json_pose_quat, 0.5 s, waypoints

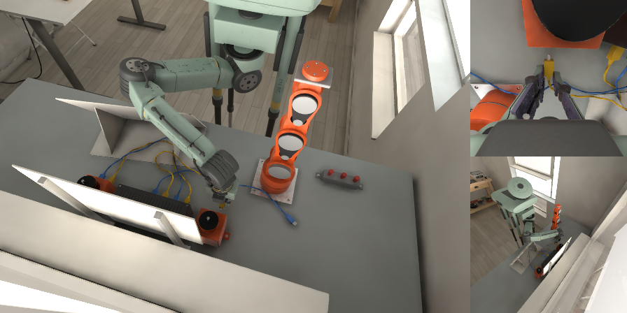R 637 54 76, -10 0 -100, 1 -100 0, 15. Base. Camera 934 152 860, -50 -11 -86, -27 96 3
{"arm": {"position": [0.637, 0.054, 0.076], "rotation": [0.000, 0.999, 0.006, -0.048], "gripper": 0.015}, "base": [0.000, 0.000, 0.000]}

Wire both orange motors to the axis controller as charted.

{"arm": {"position": [0.640, 0.056, 0.056], "rotation": [-0.001, 0.999, -0.009, -0.046], "gripper": 0.000}}
